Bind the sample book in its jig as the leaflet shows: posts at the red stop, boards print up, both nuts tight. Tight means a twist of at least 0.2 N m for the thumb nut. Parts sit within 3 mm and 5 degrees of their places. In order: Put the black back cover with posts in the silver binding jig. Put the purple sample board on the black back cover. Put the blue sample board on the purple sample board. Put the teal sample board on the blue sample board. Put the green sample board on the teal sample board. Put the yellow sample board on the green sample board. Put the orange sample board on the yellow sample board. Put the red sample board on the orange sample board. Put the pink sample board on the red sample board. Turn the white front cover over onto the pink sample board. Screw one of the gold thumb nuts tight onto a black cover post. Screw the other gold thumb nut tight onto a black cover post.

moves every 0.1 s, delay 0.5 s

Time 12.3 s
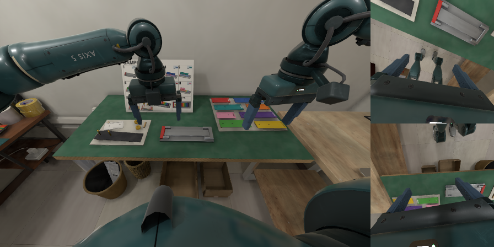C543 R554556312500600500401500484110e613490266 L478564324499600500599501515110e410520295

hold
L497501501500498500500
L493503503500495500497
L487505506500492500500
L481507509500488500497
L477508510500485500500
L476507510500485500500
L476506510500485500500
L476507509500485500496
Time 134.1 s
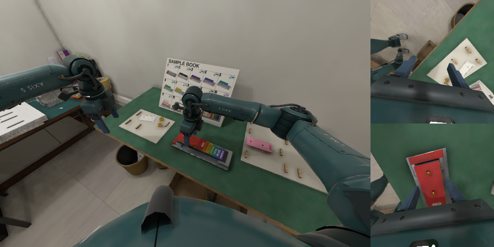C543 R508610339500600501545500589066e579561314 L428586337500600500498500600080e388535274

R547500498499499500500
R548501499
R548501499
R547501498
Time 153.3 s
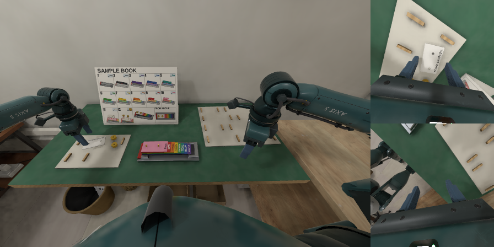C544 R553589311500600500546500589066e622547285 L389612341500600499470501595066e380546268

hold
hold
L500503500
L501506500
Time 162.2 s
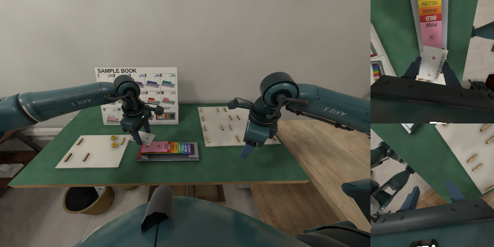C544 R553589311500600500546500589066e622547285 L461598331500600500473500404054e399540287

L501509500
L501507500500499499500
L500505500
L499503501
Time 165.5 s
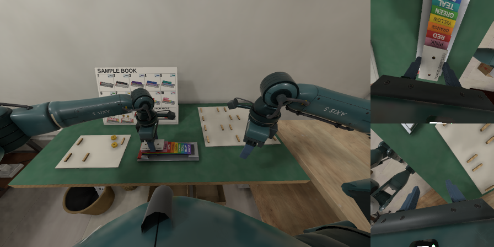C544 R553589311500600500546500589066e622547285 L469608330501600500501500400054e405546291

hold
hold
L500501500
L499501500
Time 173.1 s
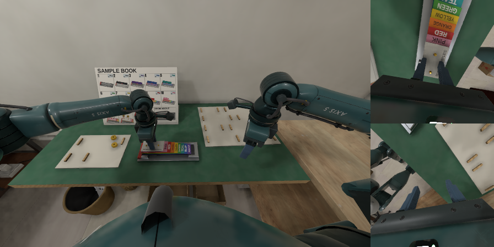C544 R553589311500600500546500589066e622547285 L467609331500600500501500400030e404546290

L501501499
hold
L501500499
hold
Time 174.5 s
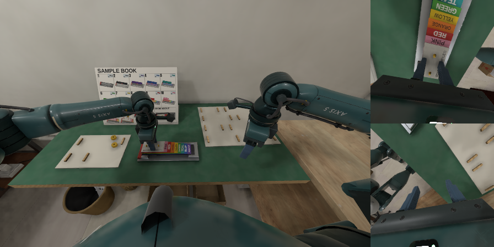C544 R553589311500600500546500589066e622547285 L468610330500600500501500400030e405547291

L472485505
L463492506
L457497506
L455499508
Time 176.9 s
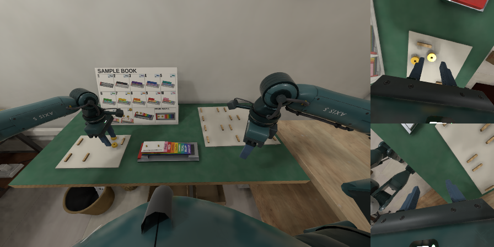C544 R553589311500600500546500589066e622547284 L418611338500600500501500400040e383546272

L500509500500505500495
L501510501500506500500
L501510501500505500500
L500509501
L500508501500501500500
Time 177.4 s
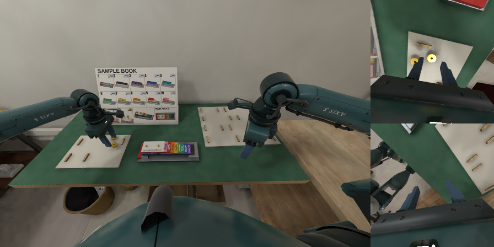C544 R553589311500600500546500589066e622547285 L418612338500600500499500400043e383546272

L500507500
L500506500
L500506500
L500505500
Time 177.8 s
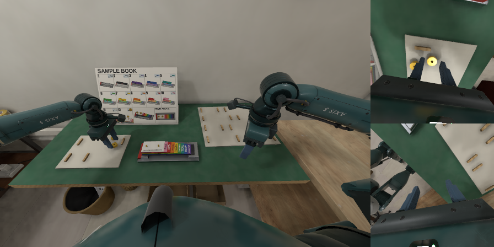C544 R553589311500600500546500589066e622547285 L418617338500600500491500400038e384548272

hold
hold
hold
L500500500
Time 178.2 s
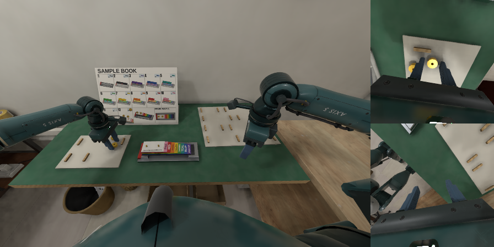C544 R553589311500600500546500589066e622547285 L418620338500600500491500400038e384549273

hold
hold
L500500500500500500462
hold
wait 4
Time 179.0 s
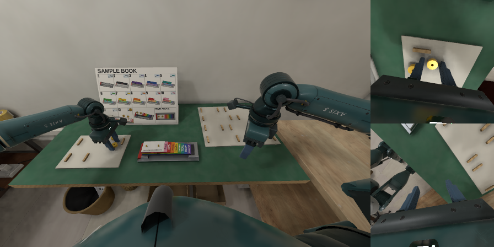C544 R553589311500600500546500589066e622547285 L418621338500600500491500400038e384550273

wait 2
L500497500
L500494500
L500491500
L500489499
L500486500500499500500
L500482500500498500500
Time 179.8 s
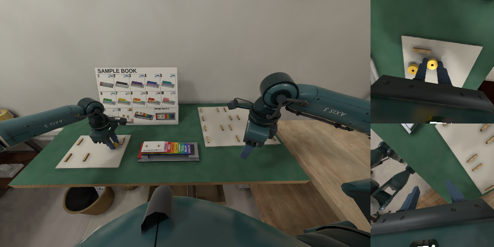C544 R553589311500600500546500589066e622547285 L418621338500600500491500400024e384550273

L500476500500498500500e498487499
L502470500500497500500
L509466498500496500500
L517465497500496500500
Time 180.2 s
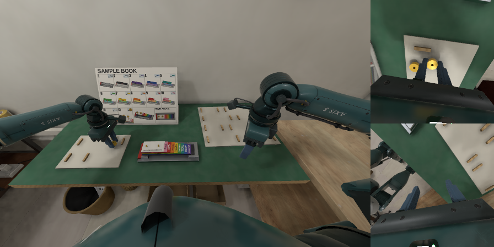C544 R553589311500600500546500589066e622547284 L418617338500600500491500400024e384549272

L530476496500495500500
L539489495499495500500
L544496495499495500500
L544499495500495500500
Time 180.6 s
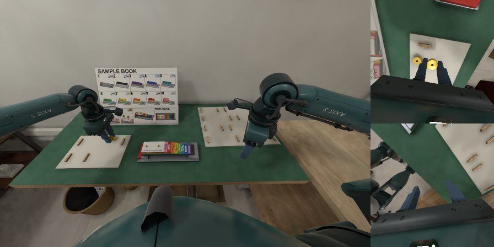C544 R553589311500600500546500589066e622547284 L419607338500600501495501400024e383544272

L544501494500496500500
Re501500500 L543501494500496499500e519497517
L542500494500495499500
L541499494500495500500
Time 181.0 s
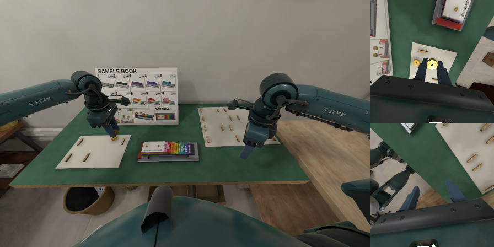C544 R553590311500600500546500589066e622547285 L431596336500600500502500400024e386540276

L535499495500496500500
L527500496500497500500
L521501497500498499500
L517501497
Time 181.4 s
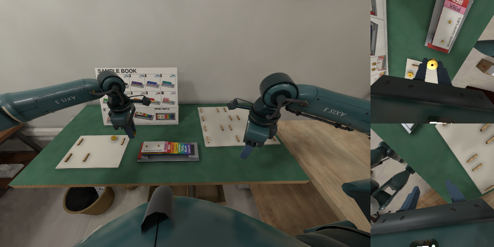C544 R553590311500600500546500589066e622547285 L450596334500600500509500400024e394539284

L513501498500499500500
L511502498
L507504499500499500500
L504505500
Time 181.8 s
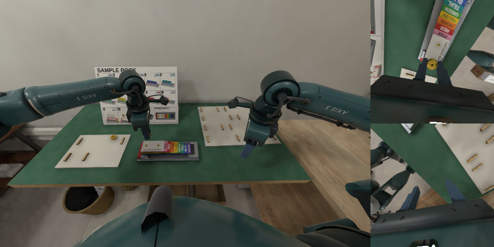C544 R553588311500600500546500589066e622546285 L465595331500600500515500401024e403538290

L501504500
L500503500
hold
hold
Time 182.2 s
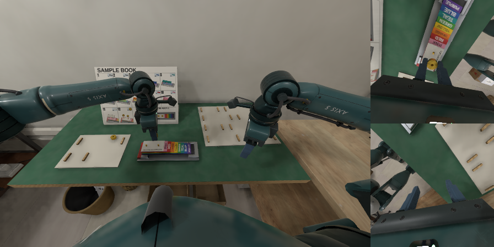C544 R553588311500600500546500589066e622546285 L472596330500600500517500401024e407538292

hold
L500503499
L499507499
L499511499
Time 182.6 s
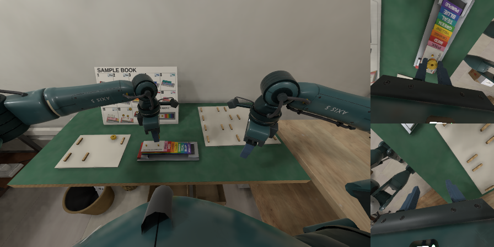C544 R553588311500600500546500589066e622546285 L473597330500600500517500402024e408539293

L500512499
L501511499
L501509499
L501507500
L501505500
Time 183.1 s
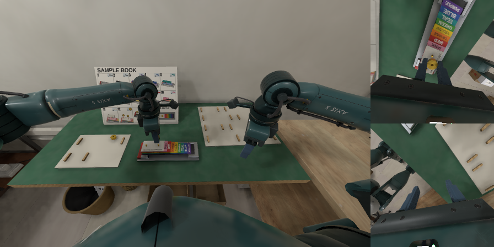C544 R553588311500600500546500589066e622546285 L473599330500600500517500402024e408540293

L501503500
L500502500
hold
hold
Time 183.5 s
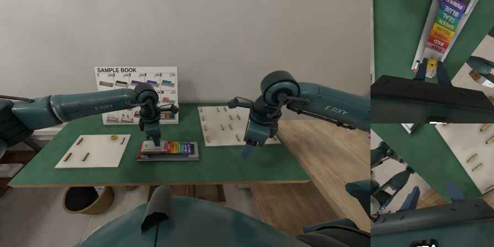C544 R553588311500600500546500589066e622546285 L473604330500600500517500402024e408543293

hold
L499500500
L499501501
L499501501
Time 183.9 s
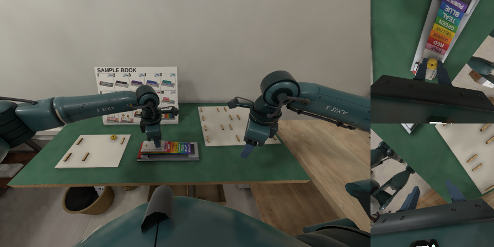C544 R553588311500600500546500589066e622546285 L473606330500600500517500402024e408544293

hold
hold
hold
hold
hold
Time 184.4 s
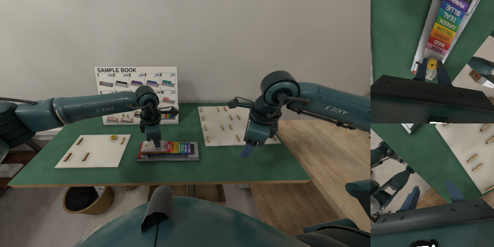C544 R553588311500600500546500589066e622546285 L473606330500600500518500402024e408544293

hold
L499501500
hold
L500501500
L500501500
L500502500
hold
L500501500
hold
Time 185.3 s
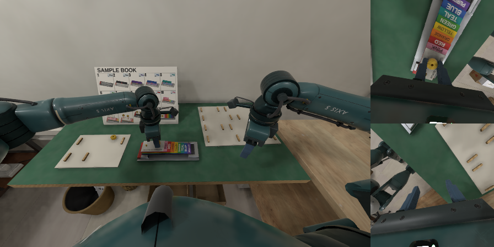C544 R553588311500600500546500589066e622546285 L472606330500600500517500402024e408544292

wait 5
L500501500500508500500
L500501500500517500500
L500501501500525500500
L501501501500531500500
L501501501500533500500
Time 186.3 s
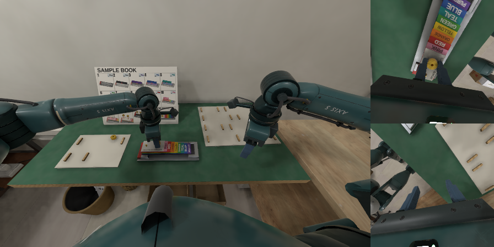C544 R553588311500600500546500589066e622546285 L472607330500600500517500402024e408544292

L500501500500534500500
L499500500500534500500
L499500501500533500500
L499500501500533500500
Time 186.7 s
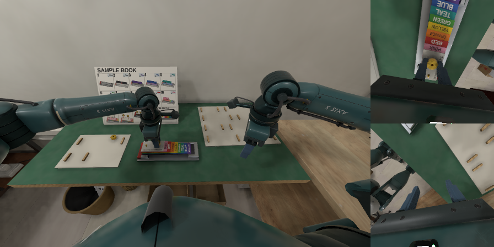C544 R553588311500600500546500589066e622546285 L472607330500600500494500400024e408544293

L500500500501534500500
L500500500501534500500e500495500
Re500502500 L500500500500534500500
L500500500500534500500
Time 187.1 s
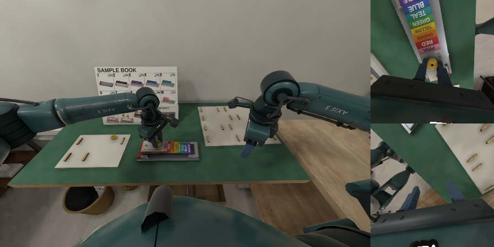C544 R553588311500600500546500589066e622546285 L473607330501600500446500416024e408544293

L500501500500534500500
L500499501500533500500
L501499500500532500500
L501499500500528500500
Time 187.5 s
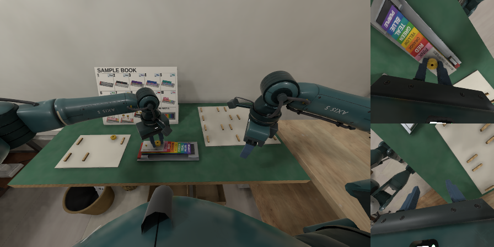C544 R553588312500600500546500589066e622546284 L473607330501600500411501453024e408544293

L501499500500520500500
L500498500500511499500
hold
hold
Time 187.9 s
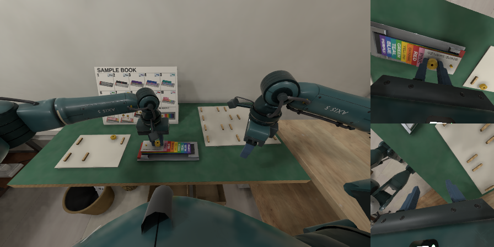C544 R553588311500600500546500589066e622546285 L473608330501600499400501497024e408544293

hold
L500500500501509500500
L500499500501519500500
L500499501500529500500e502495501
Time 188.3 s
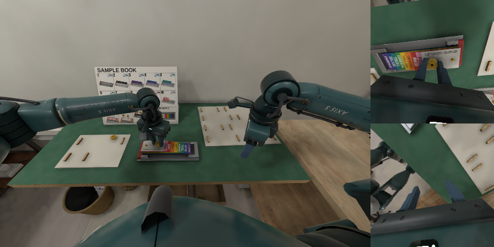C544 R553588311500600500546500589066e622546285 L473607330500600499406501534024e408544293

Re500500500 L500499501500535500500
L500500500500538500500
L500500500500539500500
L500499500500539500500
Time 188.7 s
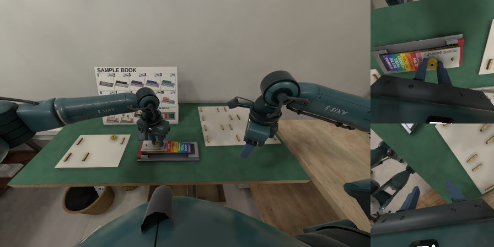C544 R553588311500600500546500589066e622547285 L473608330501600499408501539024e408544293

L500499500500538500500
L500500500500531500500
L500500500500523500500e500496500
L500500500500513500500
